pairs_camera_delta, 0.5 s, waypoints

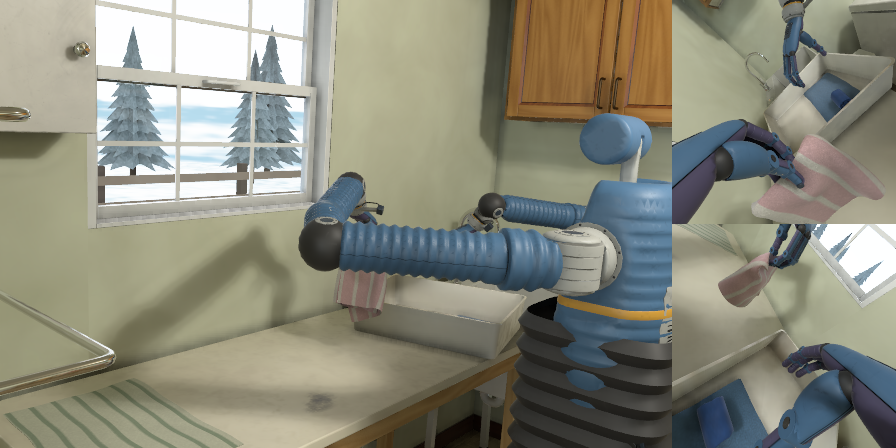R 388 145 2109, -5 99 16, -97 -9 24, 116, tips 15 -27 139, 23 111 142, 6 111 142, -11 112 138. L 87 93 1954, -6 98 16, -46 12 -88, 6, tips 17 -33 144, 23 -54 142, 6 -52 142, -11 -49 137. Camera 703, 5 -99 -16

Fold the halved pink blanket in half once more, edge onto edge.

R: position x=-102 y=+9 z=-70 rotation rx=+0.2 ry=-7.5 rz=-1.0 thumb thumb_x=+0 thumb_y=+1 thumb_z=+1 index index_x=+0 index_y=+0 index_z=+0 middle middle_x=+0 middle_y=+1 middle_z=+0 ring ring_x=+1 ring_y=+0 ring_z=-1 | L: position x=-54 y=+35 z=-74 rotation rx=+0.2 ry=+0.1 rz=-0.2 grip=-6 thumb thumb_x=-1 thumb_y=-23 thumb_z=-3 index index_x=-2 index_y=+13 index_z=-5 middle middle_x=-1 middle_y=+4 middle_z=-3 ring ring_x=+0 ring_y=+2 ring_z=-1
